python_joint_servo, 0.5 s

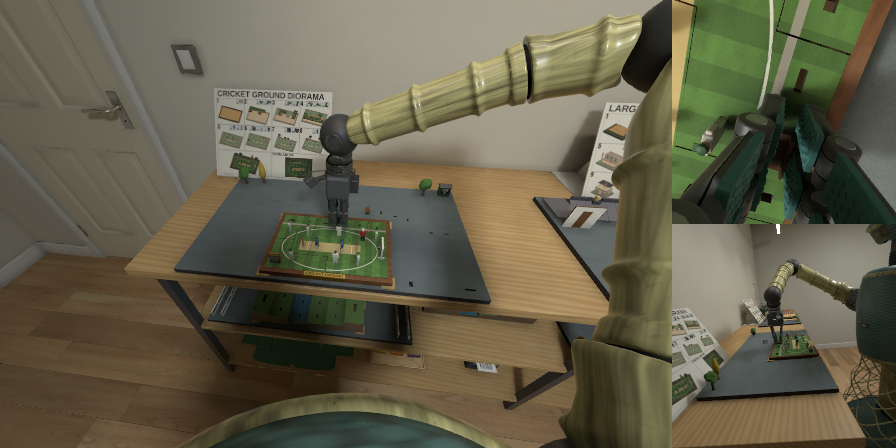R joints 129 31 51 112 -62 -65 -13, 662 -83 54, -2 1 -100, 97 -24 -3, 12. Torso joints 507. Base. Head -7 42. Camera 133 -11 512, 74 -9 -67, -12 -99 0
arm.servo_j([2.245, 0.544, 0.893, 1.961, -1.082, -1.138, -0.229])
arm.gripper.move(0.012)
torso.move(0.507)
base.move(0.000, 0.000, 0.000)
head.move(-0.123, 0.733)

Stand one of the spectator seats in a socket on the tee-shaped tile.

arm.servo_j([2.239, 0.542, 0.886, 1.962, -1.089, -1.127, -0.228])
arm.gripper.move(0.000)
head.move(-0.121, 0.733)
